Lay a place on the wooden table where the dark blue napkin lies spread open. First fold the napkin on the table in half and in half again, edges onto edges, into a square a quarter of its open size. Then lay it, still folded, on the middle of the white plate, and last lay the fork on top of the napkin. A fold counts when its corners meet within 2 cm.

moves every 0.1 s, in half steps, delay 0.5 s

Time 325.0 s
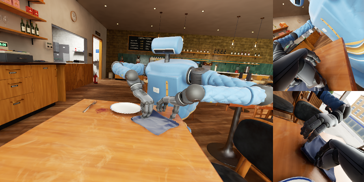C513 R517567409501600499573499431000t517539625i524555625m506552625r487548621e465510493 L546564412485595526544530416055t517489624i527417625m506417624r484417621e636524384

Lt500502500
hold
hold
hold
R499496504500500500500
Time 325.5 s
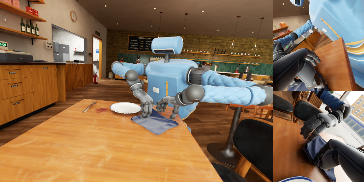C513 R517567409501600499573499431000t515540624i524553625m506553625r487548621e465510493 L546564412485595527544531416056t517490623i527417625m506417624r484417621e636524384

R498492506
R496480504497500497500
R495468506496500496500 Lt499502501
R498470506
R499480504499500499500
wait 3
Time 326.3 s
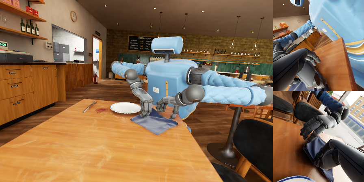C513 R516564410502600498573497431000t515540624i524553625m506553625r487548621e464510494 L546564412485595527544531416056t517489623i527417625m506417624r484417621e636524384

hold
hold
Lt500503500
hold
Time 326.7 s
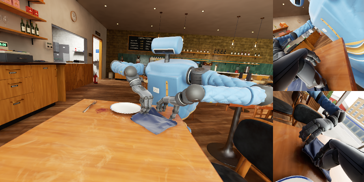C513 R516561410503600497573496431000t515540624i524553625m506553625r487548621e463509495 L546564412485595527545530416055t517489624i527417625m506417624r484417621e636524384

L500498503500500500500
L502496504
L503492505501502501500
L507484501
L512478495500506500500t500497500i500502500m500501500r500505500
L516480485499512499500t500492500i500505500m500502500r501506500
L519486479497518497500t500499500i500501500m500501500r500501500
L517492475496518496500t500501500i500498500m500499500r500496500
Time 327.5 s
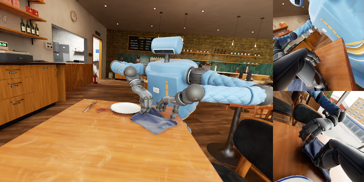C513 R516561410503600497573496431000t515540624i524553625m506553625r487548621e463509495 L546564412485595527544531416058t517491624i527417625m506417624r484417621e636524384

L514498475494518498500
L510502480494518498500
L505504486493516496500
L501504490494510498500
